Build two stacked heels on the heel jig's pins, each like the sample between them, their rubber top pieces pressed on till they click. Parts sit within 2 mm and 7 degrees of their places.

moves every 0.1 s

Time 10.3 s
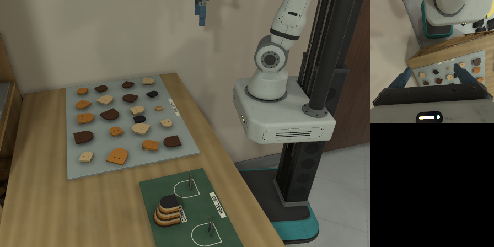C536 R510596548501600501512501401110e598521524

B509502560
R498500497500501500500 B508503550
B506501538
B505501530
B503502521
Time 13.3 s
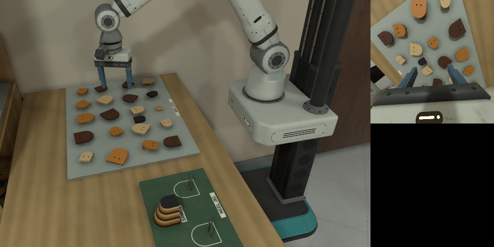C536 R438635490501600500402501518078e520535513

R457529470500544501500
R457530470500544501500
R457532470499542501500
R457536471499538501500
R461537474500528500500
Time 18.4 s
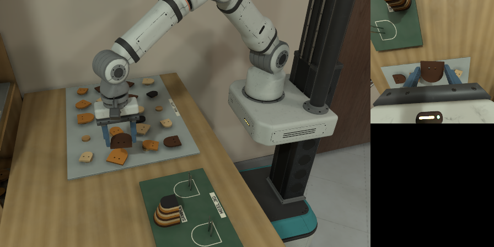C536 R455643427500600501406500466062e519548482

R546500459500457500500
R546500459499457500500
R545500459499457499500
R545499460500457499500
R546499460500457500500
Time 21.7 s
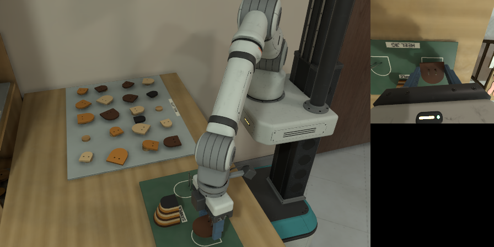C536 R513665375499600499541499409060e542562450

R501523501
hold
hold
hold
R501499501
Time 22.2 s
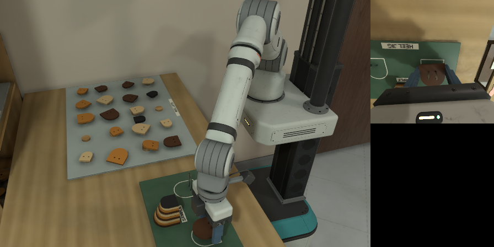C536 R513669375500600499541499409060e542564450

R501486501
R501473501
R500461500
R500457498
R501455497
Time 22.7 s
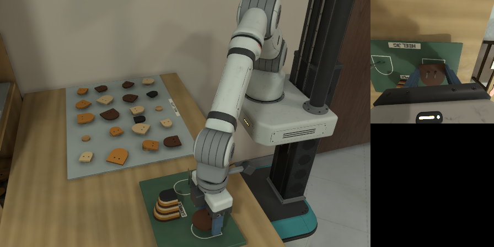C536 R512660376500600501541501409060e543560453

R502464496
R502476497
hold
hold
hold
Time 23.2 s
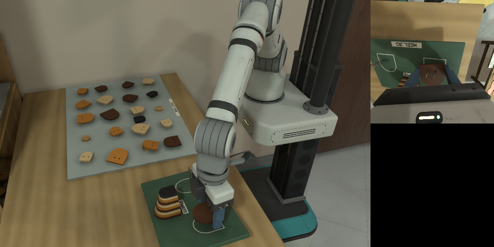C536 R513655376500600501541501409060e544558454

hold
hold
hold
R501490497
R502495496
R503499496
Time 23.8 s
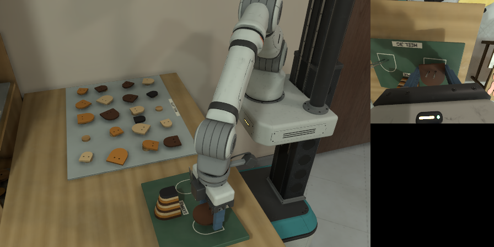C536 R513656375500600501541501409060e544559453

R503502496
R503503497
R503505497
R502503498
R502502499499499500500
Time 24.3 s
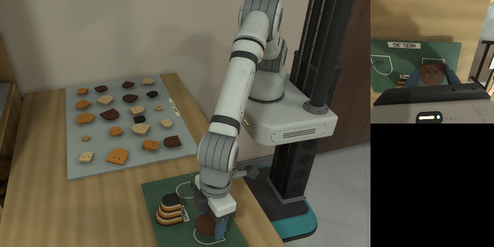C536 R514663374500600501541501409060e544562451

R501501500
R501500500
R501499501
R500497501
R500496502
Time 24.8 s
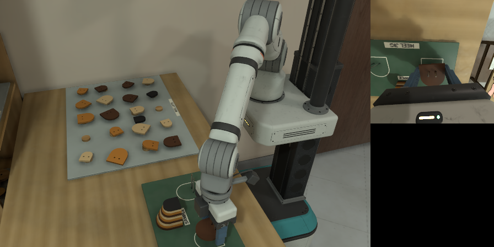C536 R515666373500600500541500409060e543564449

R500498502
hold
hold
hold
R501496501501503500500
R501495501501506499500
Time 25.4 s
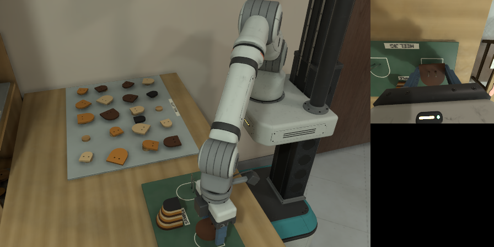C536 R515666373500600500538500408060e543564449

R501495501500507499500
R500498501500507499500
R500501501501505500500
R500503500
R501505500
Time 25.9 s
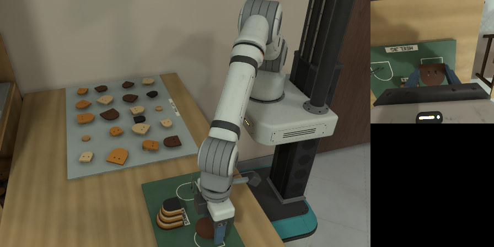C536 R515665373500600501531500405060e543564449

R500505500
R500504501
hold
hold
hold
R500503500
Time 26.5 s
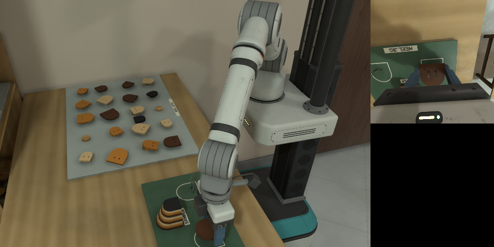C536 R515667373500600501531501405060e543564449

R500507500
R500509500
R500515500
R500513500
R500507500
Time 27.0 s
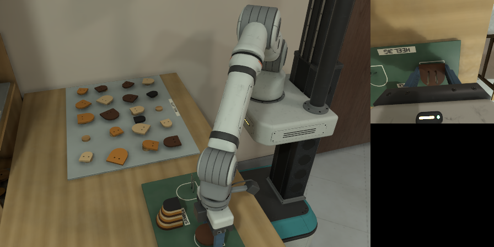C536 R515672373500600501531500405060e542567447

hold
R500505500
hold
hold
R500505500500501499515
R500505500500501499511
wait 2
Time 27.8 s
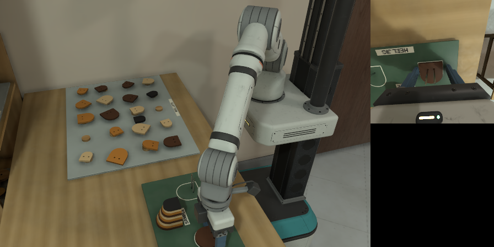C536 R515672372500600500530500405069e543567447

R499505503500500500500
hold
hold
hold
hold
R499488503
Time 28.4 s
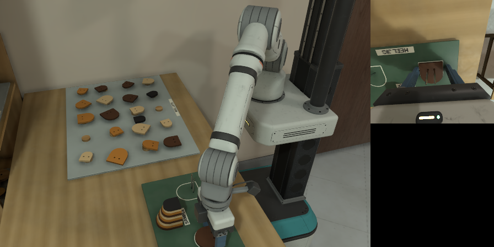C536 R515672372500600500530500405069e543567447

R498470504
R491454508
R483455517500501500500
R469470530501507500500
R459486539502516500500
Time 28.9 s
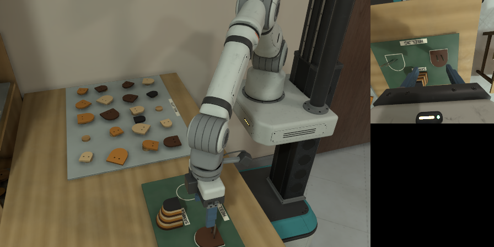C536 R507654380500600501526501403071e541556456

R457495541502528500500
R459498540503537501500
R461500538504541502500
R462500537504542503500
R463500537503542504500
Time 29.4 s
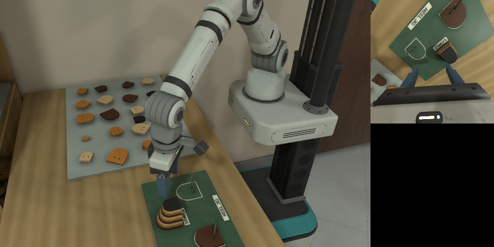C536 R485652401500600506461505408071e531552466

R463500537503542504500
R462500537503542504500
R462501536503542504500
R463502537503542505500
R463503537503541506500
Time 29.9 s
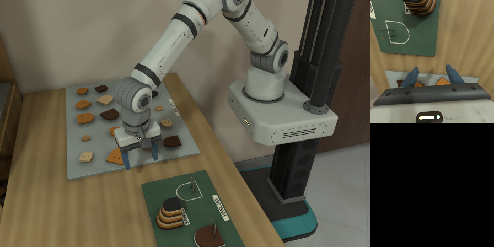C536 R465653421499599511407503463071e522552474

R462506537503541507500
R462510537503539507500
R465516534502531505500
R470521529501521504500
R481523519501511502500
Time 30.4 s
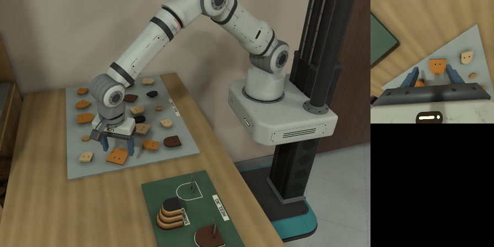C536 R446660440498599516403494524071e511557479

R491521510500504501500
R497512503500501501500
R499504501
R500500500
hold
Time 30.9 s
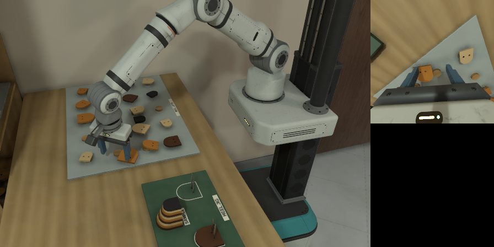C536 R443666442497599517404493527071e508560479

hold
hold
R507505503503492496500
R512511507506486493500
R509513506505489495500
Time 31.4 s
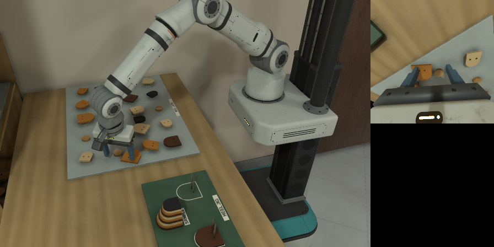C536 R446669444501598522401498515071e508561478

R504510503502496499475
R501506502
R500502501500500500500
hold
hold
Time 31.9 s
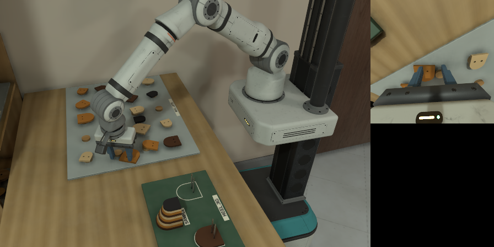C536 R447670444501597523401498513046e507562478

hold
hold
hold
R499501500500500501525
hold
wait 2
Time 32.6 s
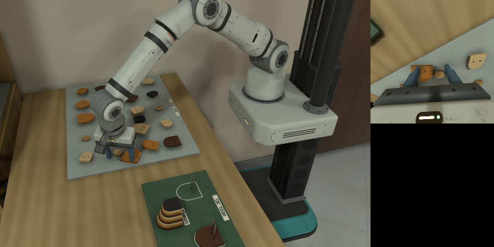C536 R446670444501597522401498513069e507562478

hold
hold
R501498499
R501491498
R500486497
R500486497
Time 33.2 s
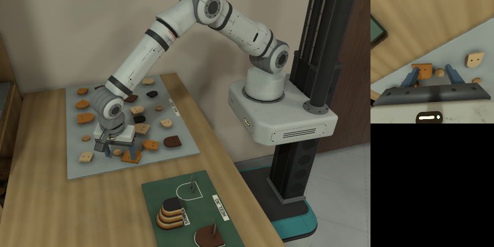C536 R447667444500597523401497513071e508561478

R500491497
hold
hold
hold
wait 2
R509502500490503500500
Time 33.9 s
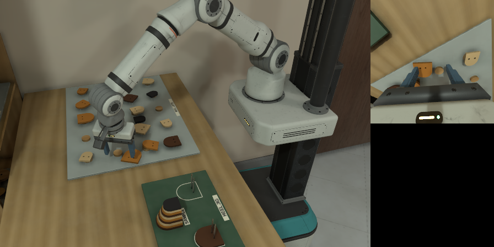C536 R447665443500597523401497513071e509560478

R518506499482506501500
R518508501483505502500
R513512500490503501500
R506513500495501500500
R502510500498500500475
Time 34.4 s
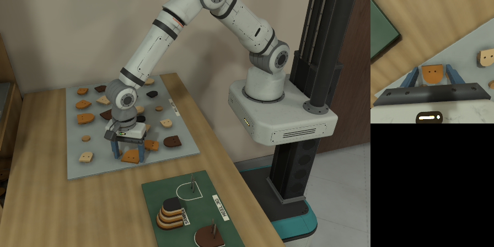C536 R454670443500600500402500520071e512553484

R501506500
hold
hold
hold
hold
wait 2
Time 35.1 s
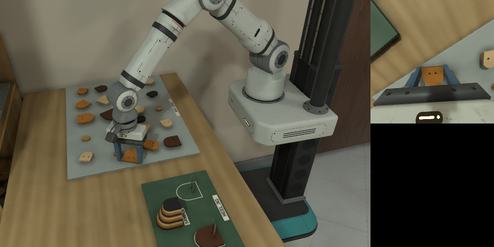C536 R454672443500600500402500520056e511553484

R500486500
R502472498
R508459491500494500500
R516455483500487500500
R525459473500476500500
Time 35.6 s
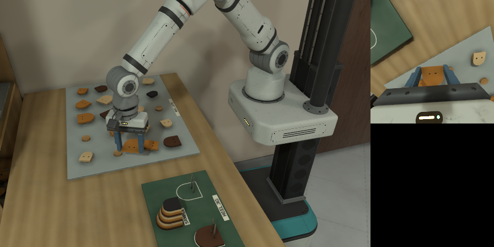C536 R457657439499600500401500511056e518546486

R532468466501466500500
R536478461501460500500
R538484459500458499500
R539490459500458499500
R538494459500458500500
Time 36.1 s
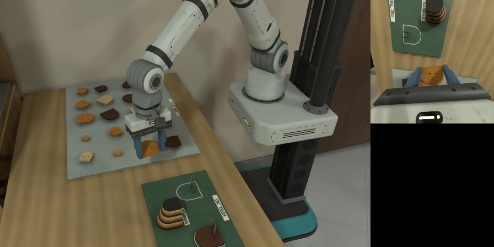C536 R476645419500600500418500443056e530542479

R539497459500458500500
R539498459499459499500
R539500458499459499500
R539500458500458500500
R540500458500459500500
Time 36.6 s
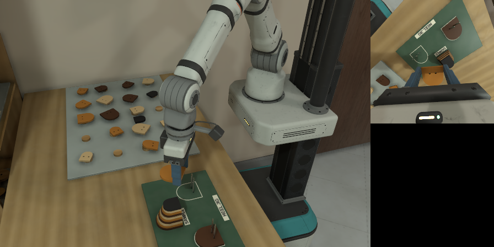C536 R497644397500600500482500402056e539546468

R540500458500461500500
R537500460500470500500
R533500464499481500500
R526500473499490499500
R518500481
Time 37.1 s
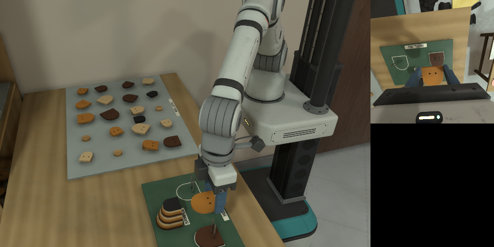C536 R516644377500600500530500405056e546553457

R510500490
hold
hold
hold
hold
R500500500
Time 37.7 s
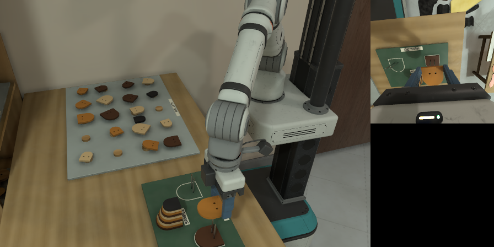C536 R518644374500600500530500405056e547554456

hold
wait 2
R499512500
R499523500501500500500
R500527500
R500523500
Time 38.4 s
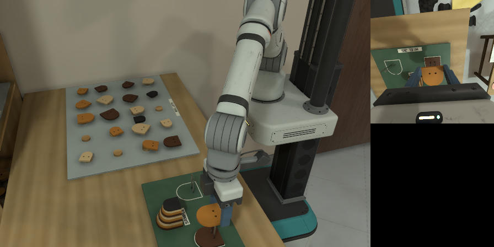C536 R518652374500600501530501405056e546557454

R500517501
R500512500
R500513500
R501518500
R500523501
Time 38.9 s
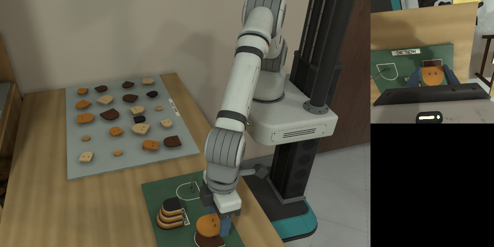C536 R518661374500600501530501405056e545560451

R500524501
R500520500
R500514500
R500507501
hold
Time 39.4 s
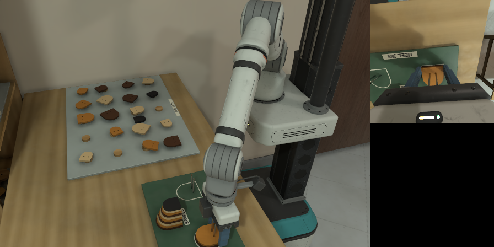C536 R518670374500600500530500405056e544564449

hold
R501502501501500500515
R501502501501500500512
hold
R500500500
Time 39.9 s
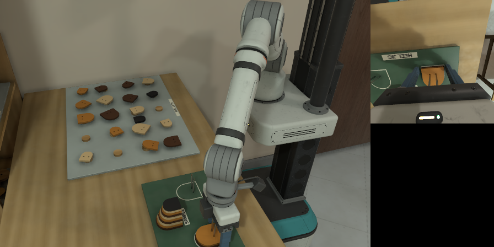C536 R518670374500600501530501405068e544564449

hold
R500499500
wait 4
R500481500
R498463502
R492455515
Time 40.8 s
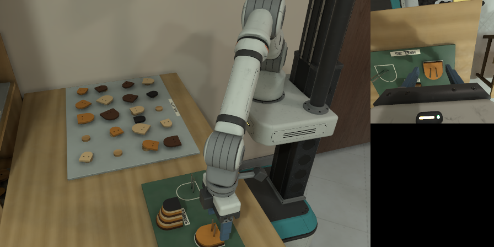C536 R517660375500600501530501405068e545561451

R484461530
R475475545500502500500
R470490555500505500500
R468498559500508500500
R467499560500510500500
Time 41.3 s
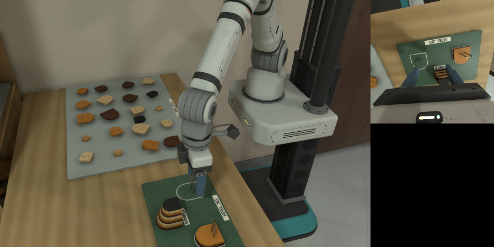C536 R503651402500600500522500402068e541545468

R468499560500512500500
R468500560501513500500
R468500559501513501500
R467500559501512501500
R467499560500512500500
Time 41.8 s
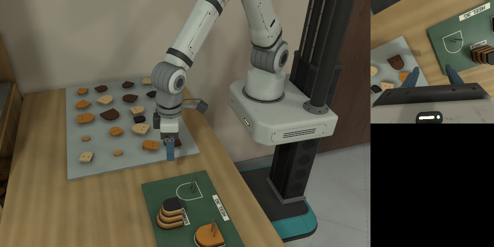C536 R486651434500600500499500400068e536536485

R468500560500513500500
R468501560501513500500
R468502559501512500500
R467505559501512501500
R468509558501511501500
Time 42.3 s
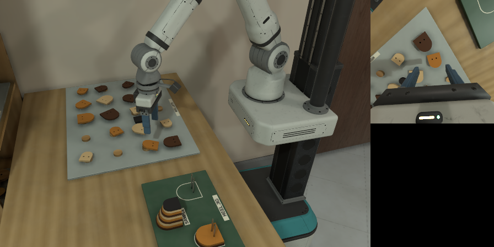C536 R469653466500600500476500403068e529533500

R472514552501508500500
R476520543500505500500
R484523528
R492522515
R497514506
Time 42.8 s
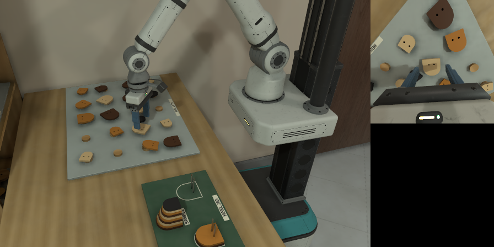C536 R460663482500600499470499405068e519537506

hold
hold
hold
hold
hold
R501508500500501500500
